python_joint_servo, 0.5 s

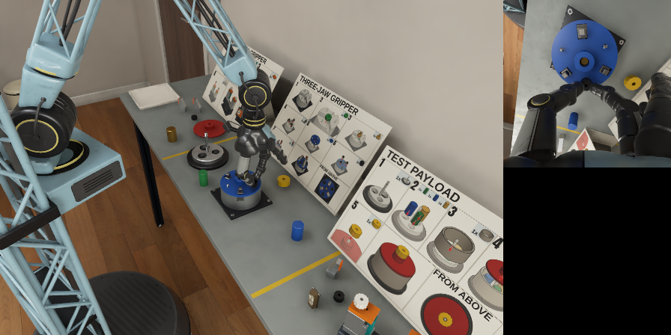R joints 40 24 -6 125 4 31 -51, 426 -371 104, 0 -1 -100, 100 3 0, 9, tips 0 -18 175, 30 114 166, 0 15 177, -30 114 166. Torso joints 537. Camera -240 -891 784, 62 49 -61, 63 -78 0
arm.servo_j([0.696, 0.427, -0.107, 2.174, 0.077, 0.541, -0.887])
arm.gripper.move(0.009)
arm.move_thumb(0.000, -0.018, 0.175)
arm.move_index(0.030, 0.114, 0.166)
arm.move_middle(0.000, 0.015, 0.177)
arm.move_ring(-0.030, 0.114, 0.166)
torso.move(0.537)

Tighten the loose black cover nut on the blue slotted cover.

arm.servo_j([0.470, 0.457, -0.374, 2.173, 0.298, 0.560, -0.033])
arm.gripper.move(0.000)
arm.move_thumb(0.000, -0.015, 0.174)
arm.move_middle(0.000, 0.010, 0.176)
arm.move_ring(-0.030, 0.115, 0.165)
